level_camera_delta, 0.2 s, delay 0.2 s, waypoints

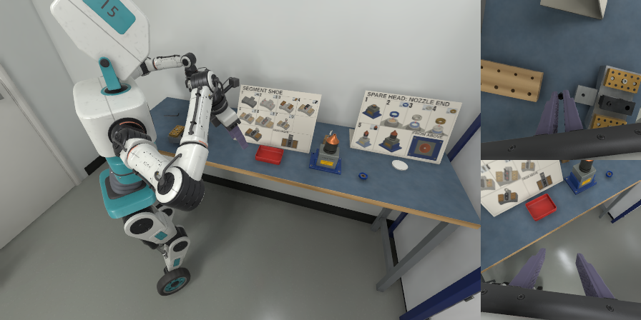R -7 493 662, 36 91 22, 52 0 -85, 64. L -237 647 1189, 10 99 -3, 6 -4 -100, 11. Base. Camera 779, 0 67 75, 100 0 0

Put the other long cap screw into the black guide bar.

R500500500500500500500 L483496451496517501489 B500500500
